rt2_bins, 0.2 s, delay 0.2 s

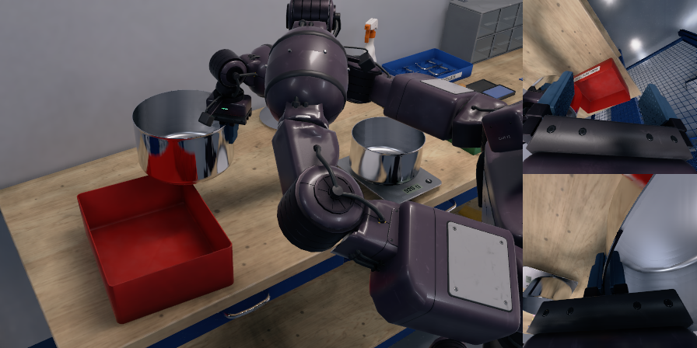R 740 -236 244, 2 0 -100, 100 -7 2, 6. L 533 -31 446, 0 0 -100, 0 100 0, 94. Camera 425 855 930, 17 -80 -58, -98 -21 -1

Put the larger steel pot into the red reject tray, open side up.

0 133 165 128 128 128 124 255 128 128 128 128 128 128 0
